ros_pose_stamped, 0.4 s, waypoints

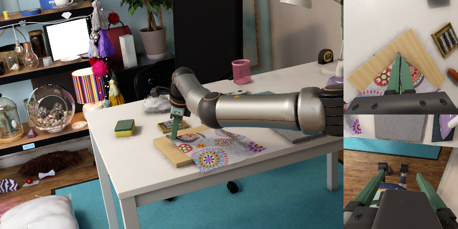R 386 -76 1084, 0 0 -100, 0 -100 0, 80. L 650 430 798, 37 13 -92, 84 -48 27, 2. Camera -686 781 1396, 90 -24 -36, -30 -95 -13
right_pose: {position: {x: 0.3859, y: -0.0757, z: 1.0842}, orientation: {x: 1.000, y: 0.000, z: 0.001, w: 0.000}}
right_gripper: {position: 0.0800}
left_pose: {position: {x: 0.6497, y: 0.4305, z: 0.7979}, orientation: {x: 0.836, y: 0.510, z: 0.199, w: 0.042}}
left_gripper: {position: 0.0020}

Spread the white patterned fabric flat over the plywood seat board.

right_pose: {position: {x: 0.3860, y: -0.0756, z: 1.0843}, orientation: {x: 1.000, y: 0.000, z: 0.000, w: 0.000}}
left_pose: {position: {x: 0.7028, y: 0.4588, z: 0.7881}, orientation: {x: 0.849, y: 0.427, z: 0.308, w: 0.039}}
left_gripper: {position: 0.0000}
